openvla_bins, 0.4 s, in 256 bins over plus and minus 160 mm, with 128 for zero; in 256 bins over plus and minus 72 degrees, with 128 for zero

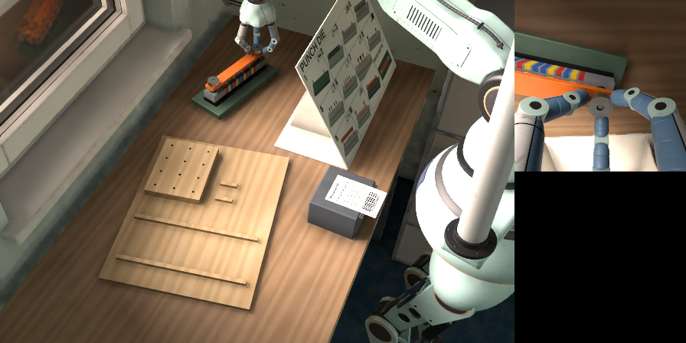R 1 -328 1689, 0 66 75, 84 -40 36, 30, tips 0 -24 146, 19 11 146, -19 13 146. Base. Camera 1149, 1 -66 -75

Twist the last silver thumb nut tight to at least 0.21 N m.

128 128 128 128 75 68 58 128 127 128 129 129 128 127 128 128 128 128 128
